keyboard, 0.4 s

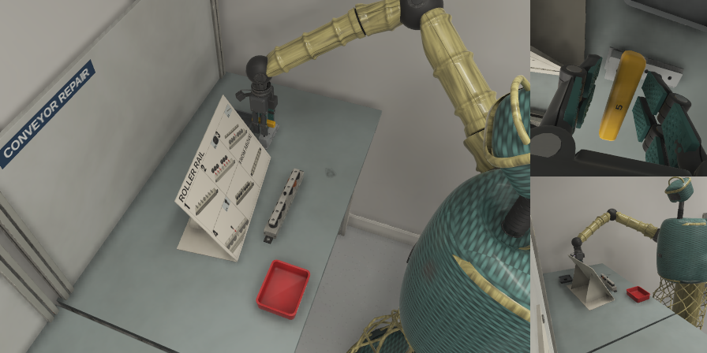R -30 1162 1154, 3 100 -1, 38 0 92, 46. Base. Camera 2128, -2 78 62, 100 2 0

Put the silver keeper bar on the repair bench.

> d1 r29 s1
